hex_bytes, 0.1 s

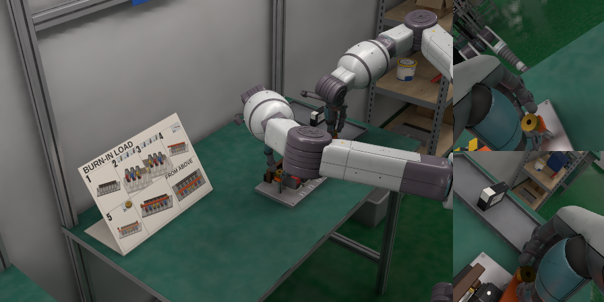R 365 1068 1796, 1 100 -1, 51 0 86, 26, tips 20 33 153, 34 80 154, 8 79 154. L 142 1067 1538, 0 100 0, -76 0 65, 26, tips 22 -34 153, 33 -80 154, 8 -81 154. Base. Camera 1176, -2 54 84, 100 3 0

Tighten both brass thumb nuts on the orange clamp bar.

8037FD80C800800800AAA800800800800800800800800800810801800800800800AC78097E480080180D80080D803800800800800
